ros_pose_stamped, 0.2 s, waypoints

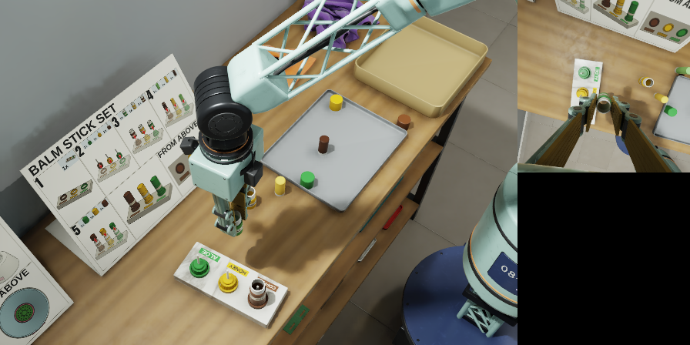R 564 -525 179, -2 1 -100, -99 -15 2, 31. Camera 1027 -110 1194, -47 -35 -81, -61 79 1
pose: {position: {x: 0.5636, y: -0.5251, z: 0.1789}, orientation: {x: 0.759, y: -0.651, z: -0.012, w: 0.001}}
gripper: {position: 0.0314}

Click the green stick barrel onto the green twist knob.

pose: {position: {x: 0.6139, y: -0.5506, z: 0.1729}, orientation: {x: 0.759, y: -0.651, z: -0.001, w: 0.000}}
gripper: {position: 0.0002}
